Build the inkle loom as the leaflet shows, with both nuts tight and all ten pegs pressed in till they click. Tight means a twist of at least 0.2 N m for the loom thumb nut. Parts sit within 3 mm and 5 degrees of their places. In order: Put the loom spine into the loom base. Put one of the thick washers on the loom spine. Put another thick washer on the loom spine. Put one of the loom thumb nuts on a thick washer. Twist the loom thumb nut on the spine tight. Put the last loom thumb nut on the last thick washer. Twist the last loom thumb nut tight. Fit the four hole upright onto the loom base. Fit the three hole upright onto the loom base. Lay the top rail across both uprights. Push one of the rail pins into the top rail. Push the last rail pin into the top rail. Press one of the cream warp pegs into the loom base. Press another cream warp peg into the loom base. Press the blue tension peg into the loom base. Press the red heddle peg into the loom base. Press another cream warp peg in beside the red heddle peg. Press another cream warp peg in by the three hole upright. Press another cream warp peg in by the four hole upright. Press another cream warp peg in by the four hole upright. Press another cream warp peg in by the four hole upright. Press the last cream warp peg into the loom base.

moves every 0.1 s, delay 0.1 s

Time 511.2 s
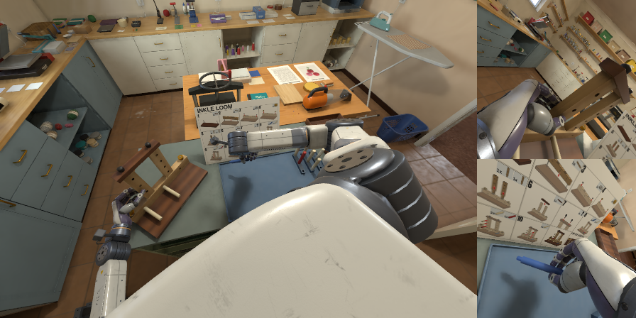C555 R505656356501599486533513593009t515535624i522560625m504559625r487554622l472556609e579593336 L401652316548509587588501452016t516469624i520439626m505438625r488438621l473441608e434632192

R440523485496516527500e477532486
R441524485497514522500e472532485
R440525484498509515500
R440524484499505508500
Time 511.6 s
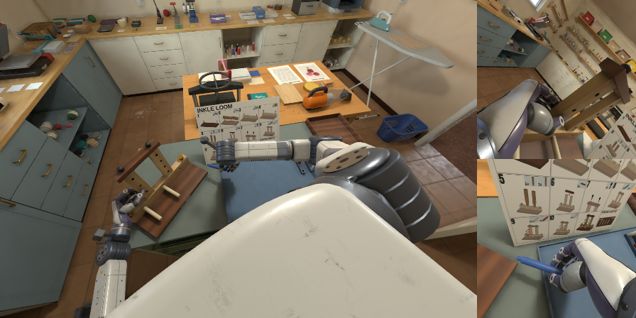C555 R480664349463592484545532583009t515535624i522560625m504559625r487554622l472556609e568605331 L401652316548509587588501452016t516469624i520439626m505438625r488438621l473441608e434631192

R440522485
R447516491e449514492
R459510500e460506497
R472504507e473501500
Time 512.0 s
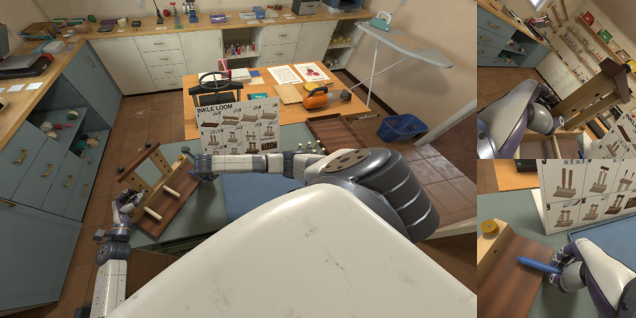C555 R456673342456589485546537581009t515535624i522560625m504559625r487554622l472556609e548615326 L401652316548509587588501452016t516469624i520439626m505438625r488438621l473441608e434632192

R482502508e482500501
R489501506
hold
hold
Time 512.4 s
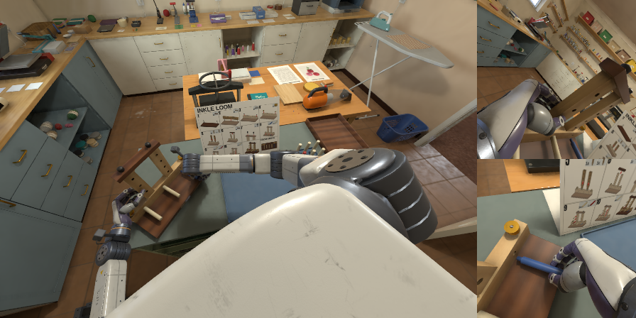C555 R448673345456589485546536581009t515535624i522560625m504559625r487554622l472556609e540615326 L401652316548509587588501452016t516469624i520439626m505438625r488438621l473441608e434631192

hold
R500501501501502502500
R501500501502503504500
R501500501503504506500
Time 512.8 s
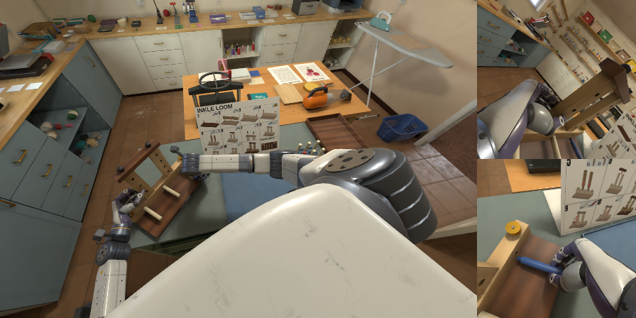C555 R448673345455588486547536581009t515535624i522560625m504559625r487554622l472556609e540616326 L401652316548509587588501452016t516469624i520439626m505438625r488438621l473441608e434631192

R501500502503504506500
hold
hold
hold
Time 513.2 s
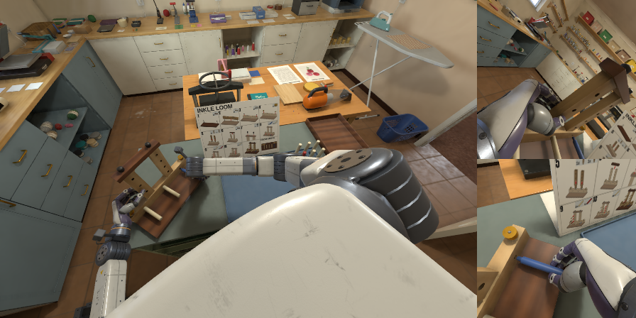C555 R448673345448585492548537580009t515535624i522560625m504559625r487554622l472556609e543617324 L401652316548509587588501452016t516469624i520439626m505438625r488438621l473441608e434631192

Rt501516495i498488496
R499501501
hold
R499502501
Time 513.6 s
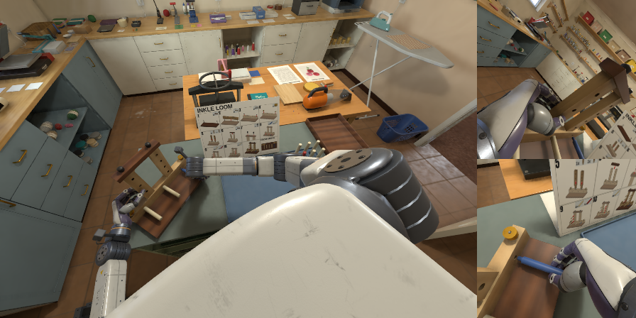C555 R448673345448585492548537580010t515535624i520560625m504559625r487554622l472556609e543617324 L401652316548509587588501452016t516469624i520439626m505438625r488438621l473441608e434631192

hold
Rt501515495i500490496
Rt501514495
Ri500490497
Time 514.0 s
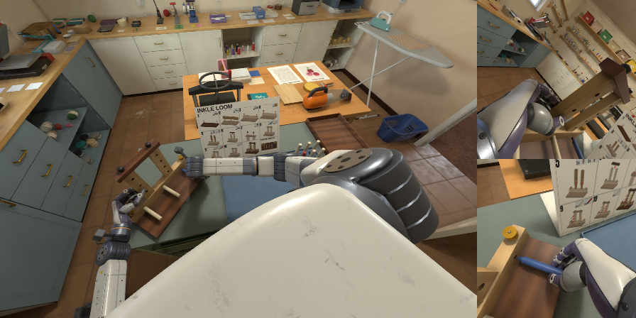C555 R448673345448585492548537580010t515534624i520560625m504559625r487554622l472556609e543617324 L401652316548509587588501452016t516469624i520439626m505438625r488438621l473441608e434631192

R499501501500500501500m501494498
R499501501502500503500t501515495i500490497
R499500501503499505500
R499500500502499505500
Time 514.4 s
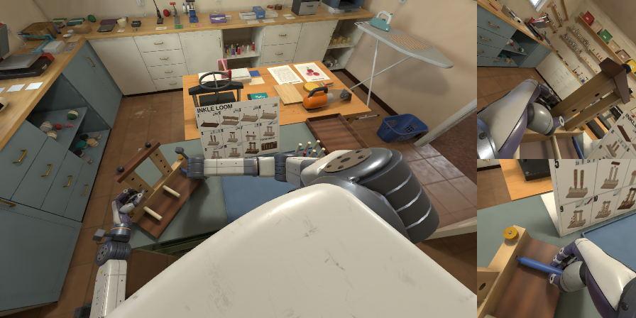C555 R448673345446584493547537580010t515534624i521559625m505559626r487554622l472556609e544617324 L401652316548509587588501452016t516469624i520439626m505438625r488438621l473441608e434631192

R498501501501499503500
R497501503501500501500t501513496i499491497
R496501504
R496501504
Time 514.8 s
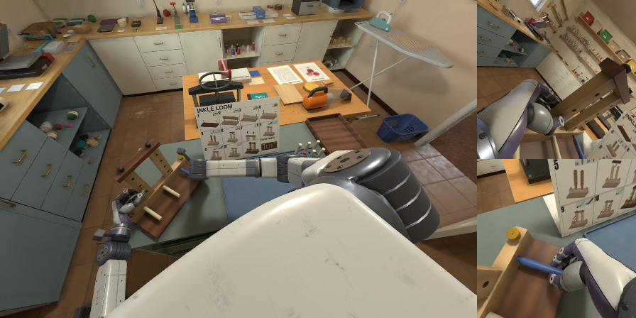C555 R447673345443582494545537582010t515534624i521559625m505559626r487554622l472556609e545617323 L401652316548509587588501452016t516469624i520439626m505438625r488438621l473441608e434631192

R496501503m500495498
Ri500492497
R496500502t502513496
hold
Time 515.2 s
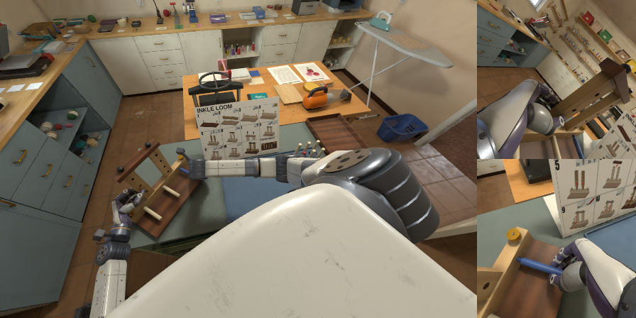C555 R447673346443582494545537581010t514534624i521559625m504559626r487554622l472556609e544617323 L401652316548509587588501452016t516469624i520439626m505438625r488438621l473441608e434631192

hold
R499500501
R501500499
R502501499499500499500
R502502500499501498500
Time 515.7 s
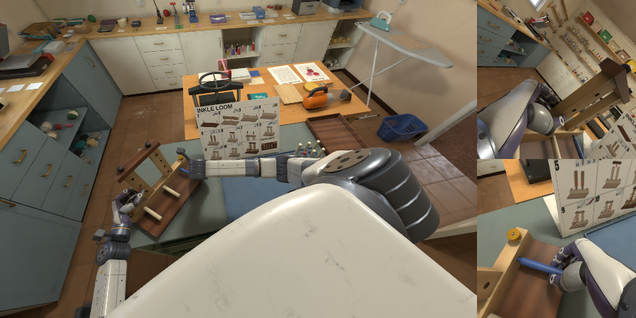C555 R447673346443582494545537582010t514534624i521559625m504559626r487554622l472556609e545617323 L401652316548509587588501452016t516469624i520439626m505438625r488438621l473441608e434631192

R500502501499501498500
hold
R499501501499500499500
Rt503513496m500494497
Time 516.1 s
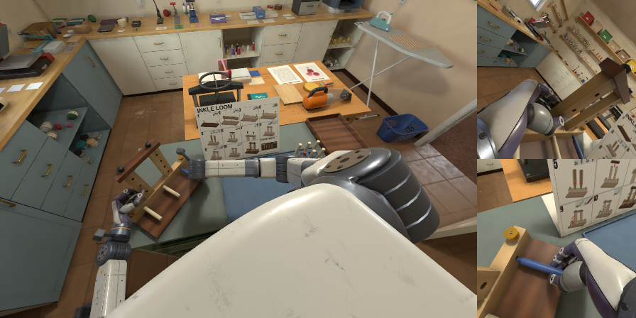C555 R448673345445583494546537581010t514534624i521559625m504559626r487554622l472556609e545618323 L401652316548509587588501452016t516469624i520439626m505438625r488438621l473441608e434631192

hold
hold
R499502502500501500500
R499502502500502500500t502514496i499491497m500495498
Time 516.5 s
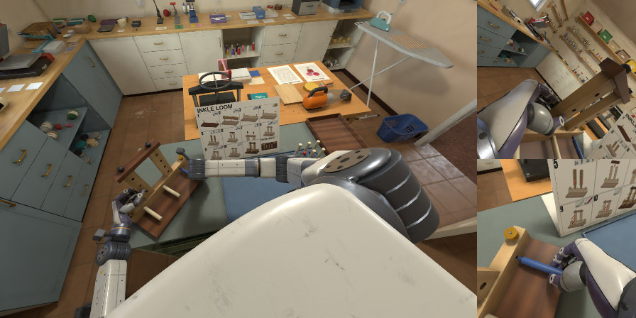C555 R448673345445583494546537581010t515534624i521559625m504558625r487554622l472556609e545618323 L401652316548509587588501452016t516469624i520439626m505438625r488438621l473441608e434631192

R499502502
R498501502
R497501502
R496501502 Lt495471488m500506498r501505498
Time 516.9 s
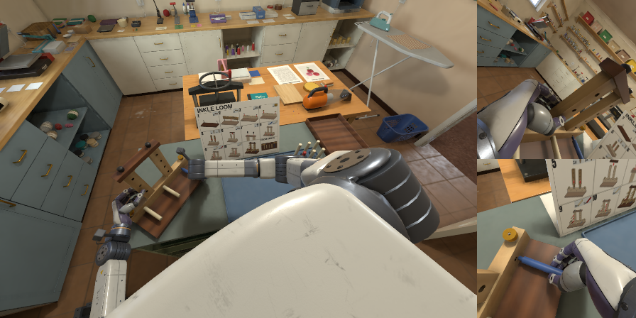C555 R448674346445583495548537580010t515534624i521559625m504558625r487554622l472556609e544618323 L401652316548509587588501452016t516469624i520439626m505438625r488438621l473441608e434631192

R495501503
R495501503
hold
Rt502513496i500492497m500496498
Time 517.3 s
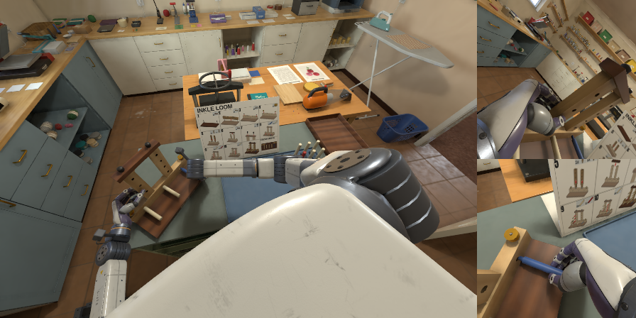C555 R447674346445583494548537580010t514534624i520559625m504558625r487554622l472556609e543618323 L401652316548509587588501452016t515469624i520439626m505438625r489438621l473441608e434631192

hold
hold
R499500502
R501500500
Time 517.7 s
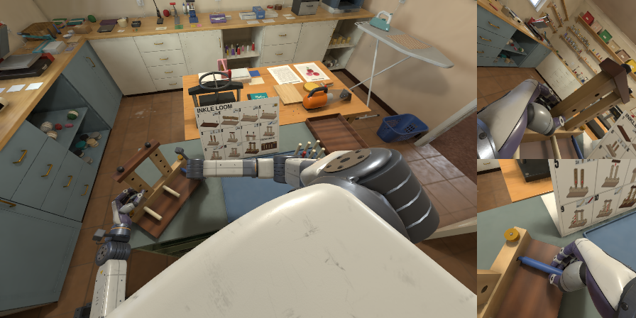C555 R446674346445583494548537580010t514534624i521559625m504558625r487554622l472556609e543618323 L401652316548509587588501452016t515469624i520439626m505438625r489438621l473441608e434632192

R502500499t503514495i500491497m501495498
R501499499e503498502
R500499500e501497503
Rt502515495i499490497 Lt496471488r500504499
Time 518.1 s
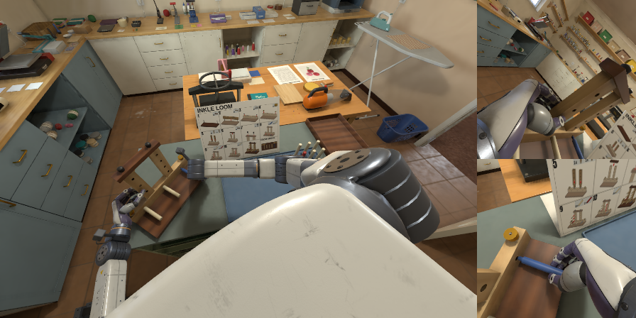C555 R448673345445583495548537580010t515534624i521559625m504558625r487554622l472556609e544618323 L401652316548509587588501452016t515469624i520439626m505438625r489438621l473441608e434631192

Rt502516495
R500501500
hold
hold
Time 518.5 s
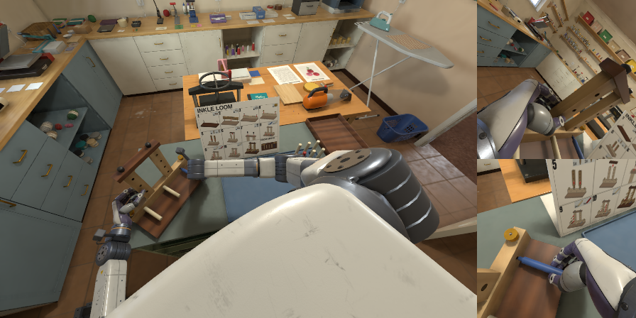C555 R448673345445583495548537580010t515534624i520560625m504559625r487554622l472556609e544617323 L401652316548509587588501452016t516469624i520439626m505438625r488438621l473441608e434632192

hold
R498500501t502514496
hold
R497500501
R496500502
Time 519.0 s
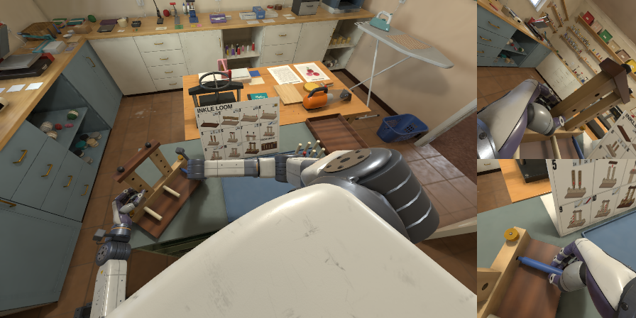C555 R447673345445583495548537580010t515534624i520560625m504559625r487554622l472556609e544617323 L401652316548509587588501452016t516469624i520439626m505438625r488438621l473441608e434632192

R495500503t501513496i500491497m500496498
R496501504t501512496
Ri500492497
R498501502
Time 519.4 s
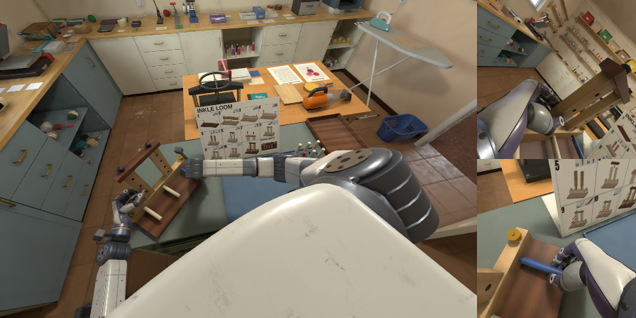C555 R446673346445583495548537580010t515534624i521559625m504559625r487554622l472556609e543617323 L401652316548509587588501452016t516469624i520439626m505438625r488438621l473441608e434632192

hold
Rt502513496
Rt502514496i500491497
R498502502500500501500t502514495
R497503503501499502500
R496503504502499503500
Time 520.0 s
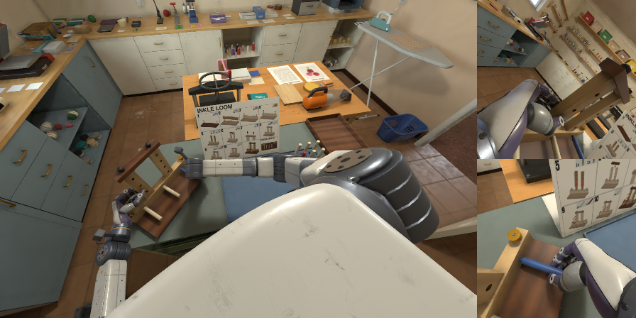C555 R446673346444583495548537580010t515534624i521559625m504559625r487554622l472556609e543617323 L401652316548509587588501452016t515469624i520439626m505438625r488438621l473441608e434632192

R495502504
R495501503t503515495i499490496m500495498
Rt503516495
hold
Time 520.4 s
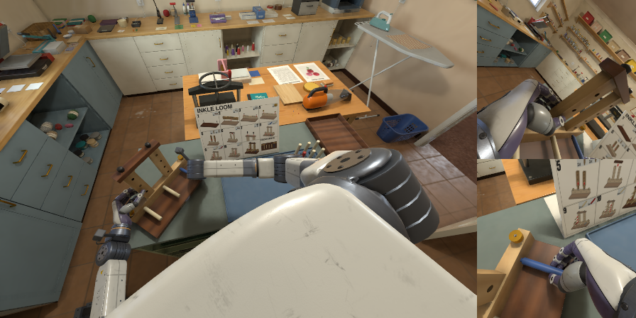C555 R445673347442582495546537581010t514534624i521559625m504559625r487554622l472556609e543618323 L401652316548509587588501452016t515469624i520439626m505438625r488438621l473441608e434632192

Rt503517494i500489496
hold
R499501501
hold
hold
hold
R499501501
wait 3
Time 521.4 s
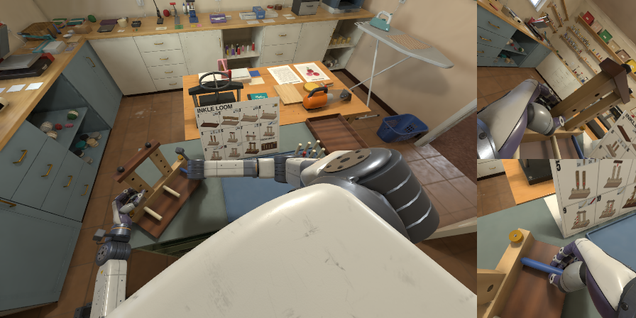C555 R445673347442582496546537581011t515534624i521560625m504559625r487554622l472556609e543618323 L401652316548509587588501452016t516470624i520439626m505438625r488438621l473441608e434632192

Lt497471489
Rt501508498i499495498m500498499
Rt500499500i500501500m500501500
Rt500498500i500502500m500502500r500503500l500503500
Rt500496500i501504500m500504500r500505500l500505500
Rt500494500i500506500m500507500r500510500l499512500
Rl499511500
Ri499503500r500509500l501507500
Rr500505500l501504500
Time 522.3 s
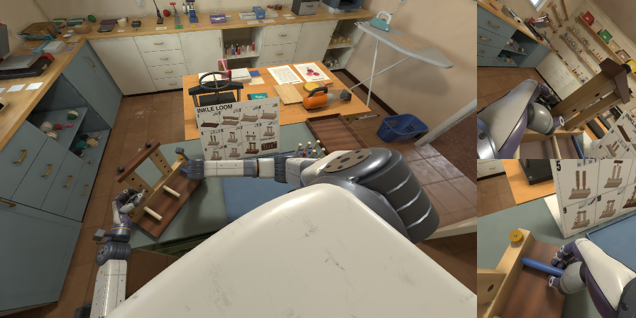C555 R445673347442582496546537581023t514528624i522566625m504566625r487562622l472566610e543618323 L401652316548509587588501452016t516470624i520439626m505438625r488438621l473441608e434632192

R502501499
R506501497
R513502493
R518502490
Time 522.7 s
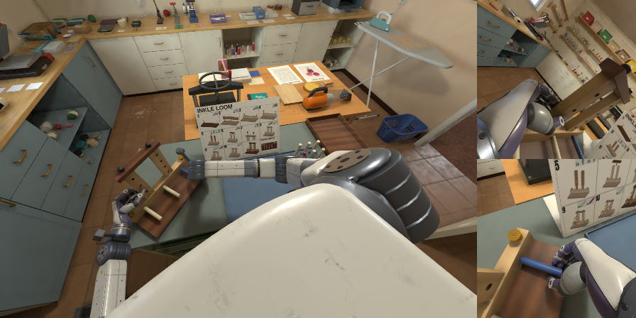C555 R446673346442582496546537581025t515527624i521567625m504567625r487567622l473569610e545618323 L401652316548509587588501452016t516470624i520439626m505438625r488438621l473441608e434631192

R517501488
R510499488
R501498489
R496498491
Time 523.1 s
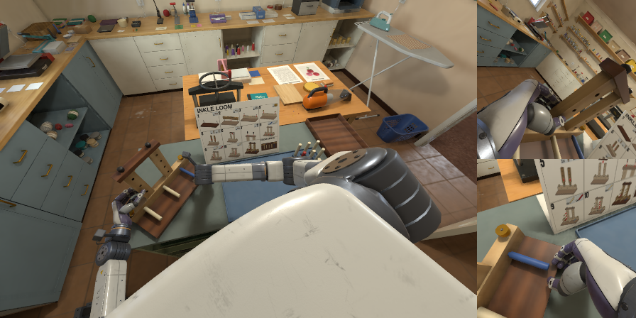C555 R453673341442581496546537581025t515527624i521567625m504567625r487567622l473570610e551619321 L401652316548509587588501452016t516469624i520439626m505438626r488438621l473441608e434631192

R494499494
hold
hold
R499501501
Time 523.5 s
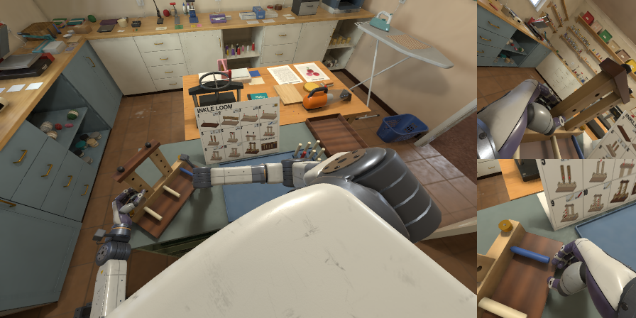C555 R452672338442582496546537581025t515527624i521567625m504567625r487567622l473570610e550619320 L401652316548509587588501452016t516470624i520439626m505438626r488438621l473441608e434632192

R497500501
R496499502
R494499504e495497504
R494500505
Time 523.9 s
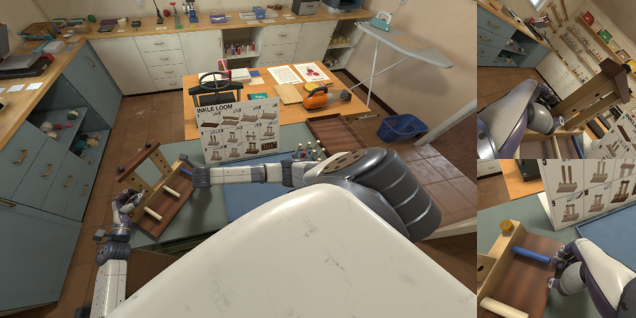C555 R451672338442582496546537581025t515527624i521567625m504567625r487567622l473570610e550619320 L401652316548509587588501452016t516470624i520439626m505438626r488438621l473441608e434632192

R493500505
R492500505i501500501 L501509499
R490499506 L502509499
R490499506 L502509499
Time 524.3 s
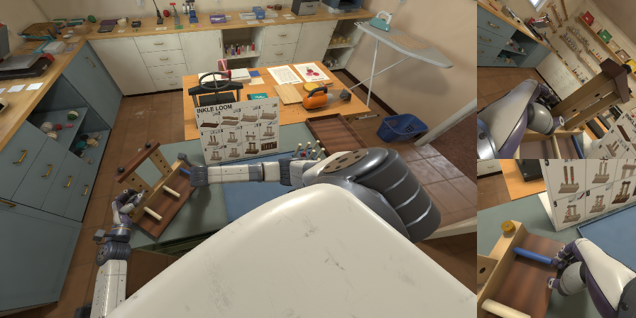C555 R449672339443582495546537581024t514527624i520566625m504567625r487567622l473570610e547619321 L401652316548509587588501452016t515469624i520439626m505438626r488438621l473441608e434632192

R489499507 L503509498
R489499506i502502500
hold
Lt503471487i500520493m499509496r500503499
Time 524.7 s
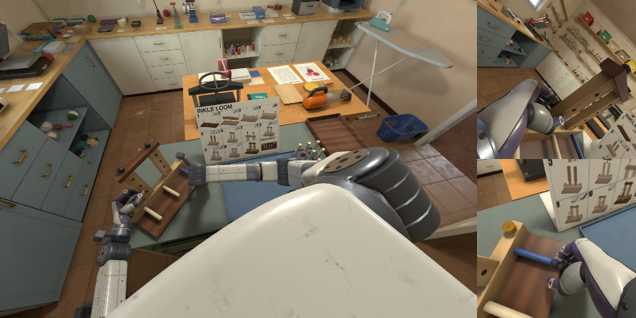C555 R448673340444582495547537580025t514527624i519566625m504567625r487567622l473570610e546619321 L401652316548509587588502452016t516469624i520438626m505437626r488437621l473441608e435632191

R493498504i503501501
hold
hold
Ri503500500
R496498501i504500500
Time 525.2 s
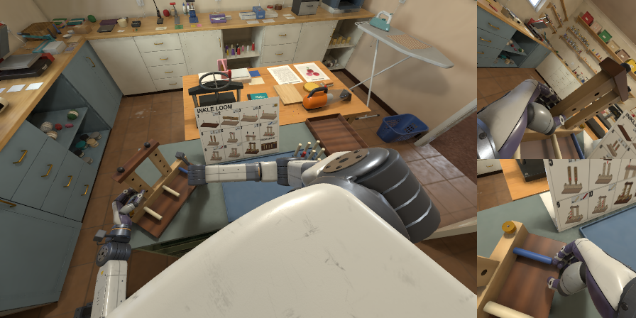C555 R448673340444582495547537580025t514527624i520567626m504567625r487567622l473570610e545619321 L401653316548509587588502452016t517468624i522437626m504437626r488436622l473441608e434632191

R500498499 L502508499t501472488i498522492m500510496
R509497497501498500500 L501508500
R520497495502496496500 L500508500
R536494498504492489500i499500500e525490511
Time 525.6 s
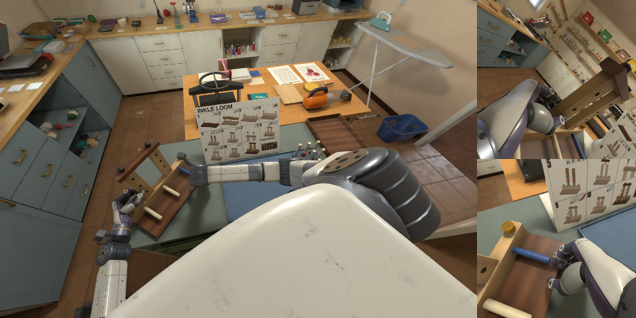C555 R451671339444583495546536581025t514527624i524567626m504567625r487567622l473570610e548619321 L401653316548510587588502452016t517469624i523438626m504437625r488437621l473441608e435632191

R550489505507487481500i498500500e529481519
R558484513510483475500i498500500e531475524
R560484515511481472500e530472522 Lt499471488
R560484516511480471500i499499500e529471520
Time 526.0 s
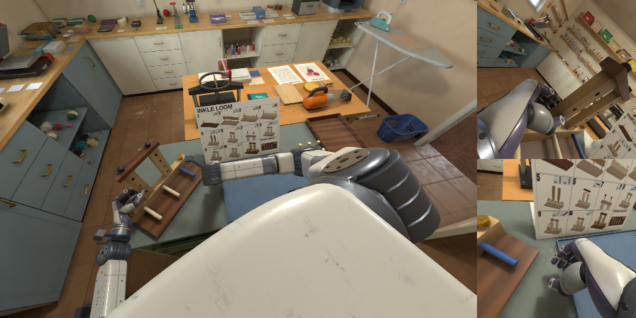C555 R472667341468595497536515592025t514527624i522567626m504567625r487567622l473570610e558612327 L401652316547510587588501452016t518469624i523438626m504437625r488437621l473441608e434631191

R560483517511480471500e529470517
R560483517511480471500e530470515
R559484516511481471500e530470511
R560486515511481471500e531470507
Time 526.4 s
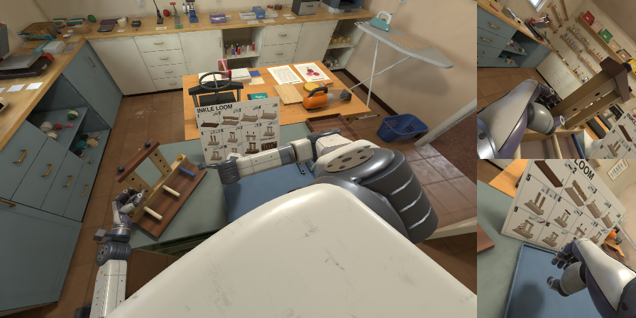C555 R497660348506599510510490599025t514527624i521566626m504567625r487567622l473570610e570600334 L401652316547510587588501452016t517469624i523438626m504437625r488437621l473441608e434631191

R562487515511481471500e533468503
R563491514511480471500e535468500
R564495514511480471500e534469496
R565500514511480470500
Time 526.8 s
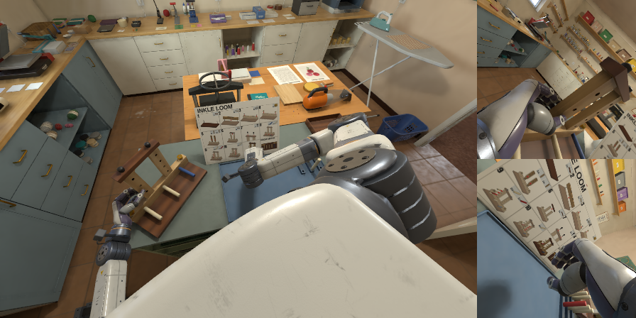C555 R524655355539587531476477594025t514527624i521566625m504567625r487567622l473570610e584588336 L401653316547510587588501452016t517469624i523438626m504437625r488437621l473441608e434631191

R564503514511480471500
R565504514512480471500 Lt498471487i497522491
R566504515512480471500
R567504515511480470500
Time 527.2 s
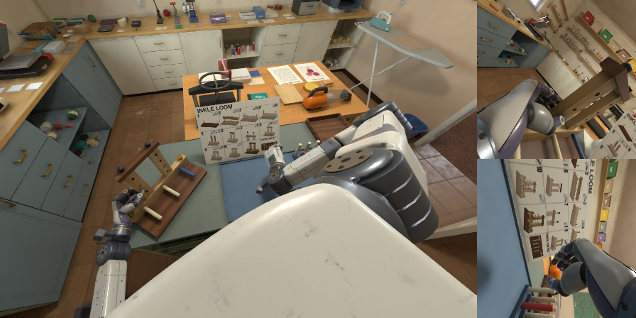C555 R551655361557559557442479579025t515527624i521566625m504567625r487567622l473570610e597577332 L401653316548510587588501452016t517469624i523438626m504437625r488437621l473441608e434631191

R566503514511481471500
R558503512510483474500
R547503510508486480500
R530502507505491487500
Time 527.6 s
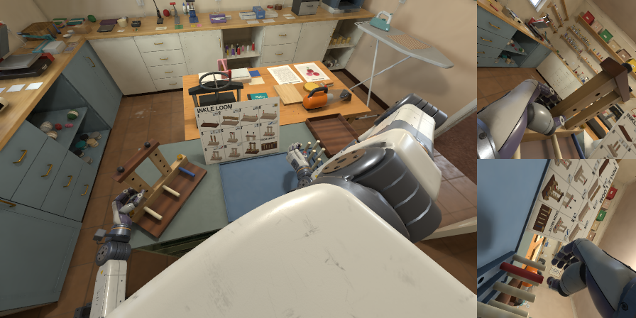C555 R576655368556526579419495559025t514527624i521566625m504567625r487567622l473570610e604568328 L401652316547510587588501452016t517469624i523438626m504437625r488437621l473441608e434631191

R514501504502496494500
hold
Lt497471488m501508497
R499500501
hold
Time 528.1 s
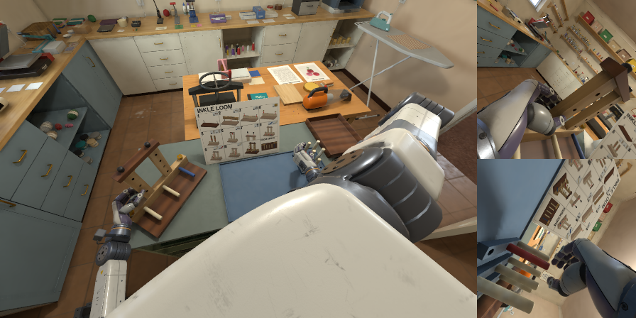C555 R582655369553519583416500554025t514527624i521566625m504567625r487567622l473570610e606567327 L401652316547510587588501452016t517469624i523438626m505437625r488437621l473441608e434631191

hold
R499500501
R499499501
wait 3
R499504501
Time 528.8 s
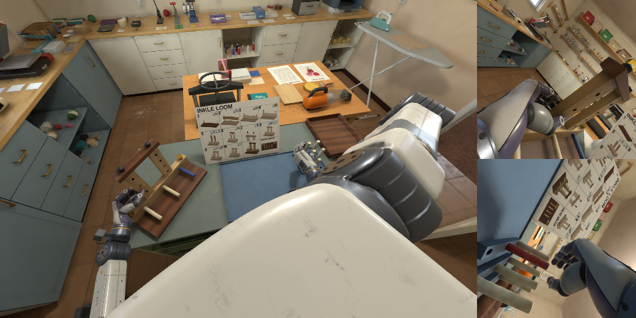C555 R582654369553520583416500554025t514527624i521566625m504567625r487567622l473570610e606566327 L401653316548510587588501452016t517469624i523438626m505437625r488437621l473441608e434631191

R499507500
R499512500 Li497523491r500504499
R499515501
R499516501e492513504
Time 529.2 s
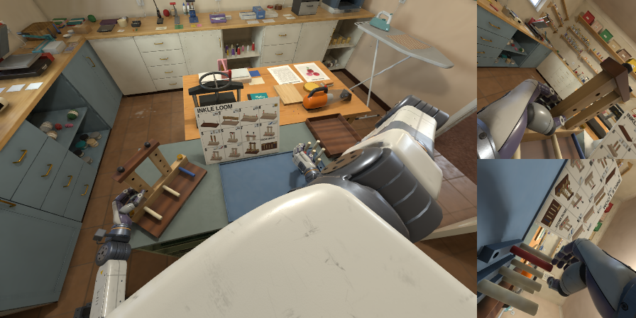C555 R582657369553520583416500554025t514527624i521566625m504567625r487567622l473570610e605569327 L401653316547510587588501452016t517469624i524439626m505438625r488437621l473441608e434631191

R499515501
R499511502 Lt496471488i495523490m500507498
R500508501500500500500
hold
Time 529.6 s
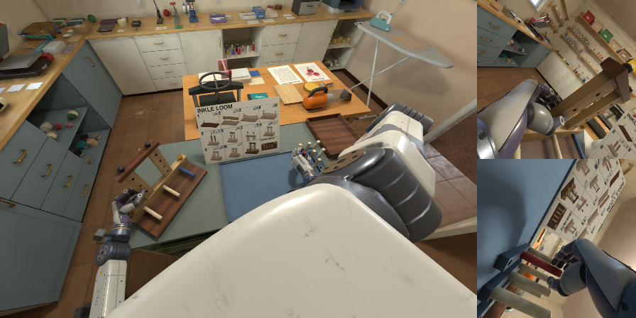C555 R582663369553519583416500554025t514527624i521566625m504567625r487567622l473570610e602574328 L401652316548510587588501452016t516469624i520438626m505438626r488438621l473441608e434631191

R499502500 Li502519493m500507497
hold
L501508499
hold
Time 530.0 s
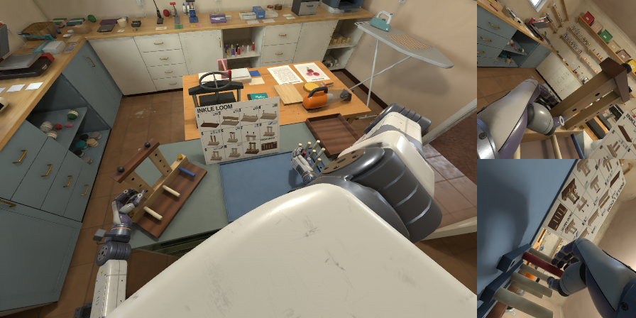C555 R582663369553520583416500554025t514527624i521566625m504567625r487567622l473570610e602575328 L401652316547509588588501452016t516469624i518438626m505437626r488438621l473441608e434632191

Rt501510500i500495500m500495500r500495500l500495500
hold
Rt500504500i500494500m500495500r500495500l500494500
Rt500503500i500494500m500495500r500494500l500494500
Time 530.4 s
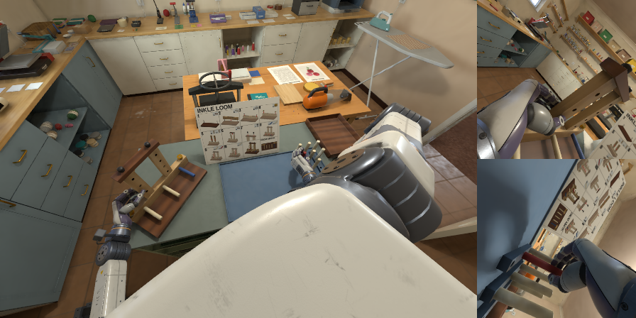C555 R582663369553520583416500554014t515534624i521563626m504563625r487563622l472565610e602575328 L401652316548509587588501452016t516469624i518438626m505437626r488437621l473441608e434631191

Rt500499500i500499500m500495500 Lt496471488i502520492
Rt501511497i500495498m500498499r500495500l500495500
Rt502522492i499490496m501497498
Rt503526490i499488495m501496497 Lt495471488i499521492
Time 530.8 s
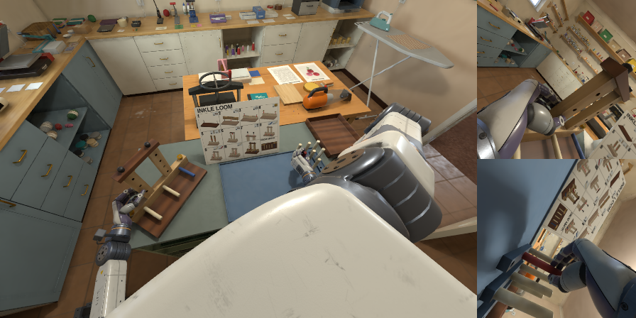C555 R582663369553520583416500554011t515534624i521560626m504560626r487557622l472559610e602574328 L401653316548510587588501452016t516469624i521438626m505438626r488438621l473441608e434631191

Rt502521491
Rt502520492i500487495m500493497r500498500l500499500
Rm500492497
Rt502520492i499485495
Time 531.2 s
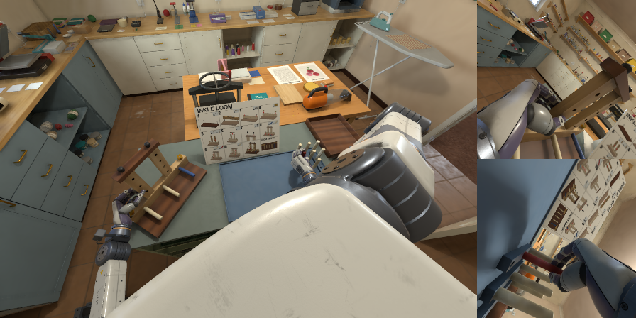C555 R582663369553520583416500554010t515537623i521561625m504562625r487556622l472558610e602574328 L401652316548510587588501452016t516469624i519438626m505437626r488437621l473441608e434631191

hold
hold
R499498501
R499494501t502519493i500487496
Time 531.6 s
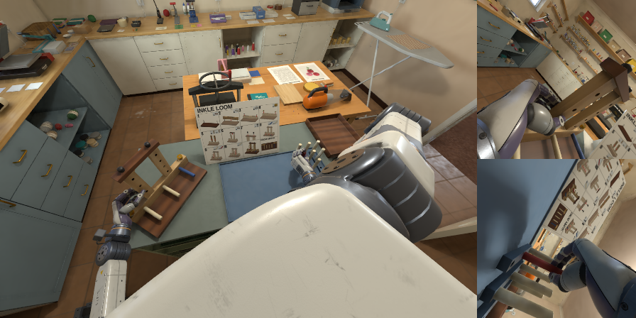C555 R582663369553520583416500554010t515536624i521561626m504561625r487555622l472557610e602574328 L401652316548509587588501452016t516469624i519438626m505437626r488437621l473441608e434631191

R499489501 L500509499
R498485500
R495481499499501501500t502517494
R487479497498504503500i499488496m500494497 Lt503470487i501520492m499509496
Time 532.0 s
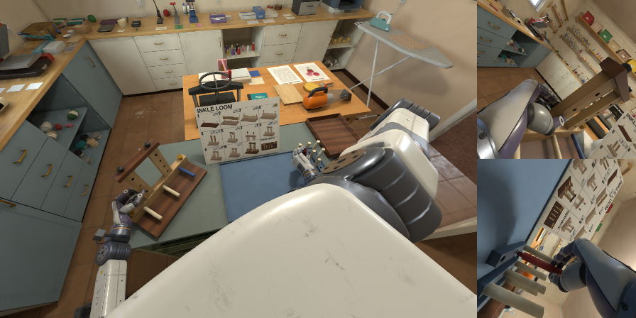C555 R582659369553520583416500554010t515536624i522561626m504561625r487555622l472557610e603571328 L401653316548509587588501452016t516469624i519438626m505438626r488438621l473441608e434631192

R469484490495509508500t502516494i499489496
R451491483491514514500
R438497478489518517500
R436498477488520518500m500494498
